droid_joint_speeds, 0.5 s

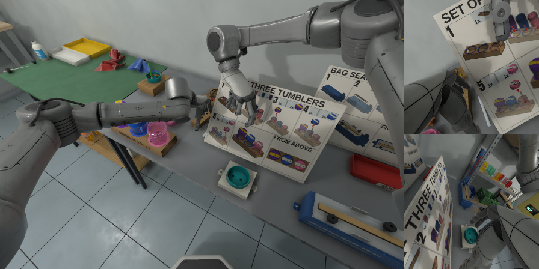R joints 101 36 -107 67 -55 106 12, 587 -130 205, -1 0 -100, -86 -50 1, 93, tips 10 -3 134, 26 106 136, 7 106 136, -11 44 71. L joints 66 37 -76 98 47 -52 59, 686 -15 76, -8 -14 -99, -88 48 0, 74, tips 9 10 133, 17 -112 134, 6 -47 80, -11 -43 72. Torso joints 730. Base. Camera 136 0 606, 66 0 -75, 0 -100 0

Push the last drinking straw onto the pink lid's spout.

[0.00, 0.00, 0.00, 0.00, 0.00, 0.00, 0.00, 0.11, 0.000, 0.000, 0.000, 0.000, 0.000, 0.000, 0.000, 0.000, 0.000, 0.000, 0.000, 0.000, -0.10, -0.16, -0.04, -0.22, -0.11, 0.11, -0.05, 0.29, 0.000, 0.000, 0.000, 0.000, 0.000, 0.000, 0.000, 0.000, 0.000, 0.000, 0.000, 0.000, 0.000, 0.000, 0.000, 0.000]
